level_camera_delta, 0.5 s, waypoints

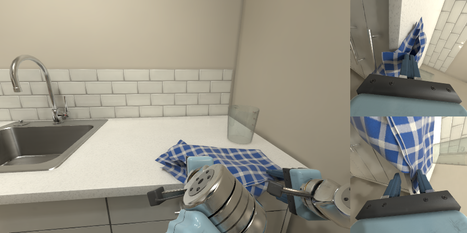R 280 301 351, -2 49 87, -1 -87 49, 44. L 46 259 341, -5 46 88, -2 -89 46, 1. Camera 1201, 0 29 96, 100 0 0

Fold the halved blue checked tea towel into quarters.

R500500500500500500499 L500510502499500500499
